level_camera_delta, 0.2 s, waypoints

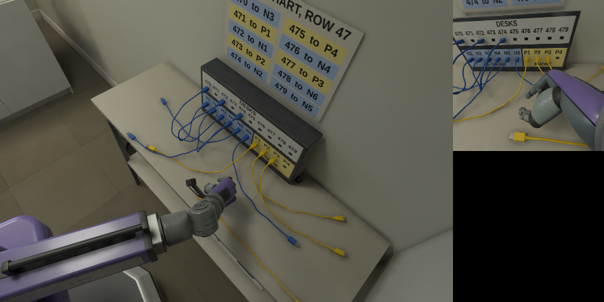R 4 795 418, -32 77 56, 87 0 50, 8, tips 15 28 121, 15 67 123, 6 36 87, -9 31 79, -18 33 70. Base. Camera 873, 4 82 56, 100 -5 0

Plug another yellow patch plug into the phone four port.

R490523467501473501500t500499500i500500500m500500500r499500500l500500501 B500499500
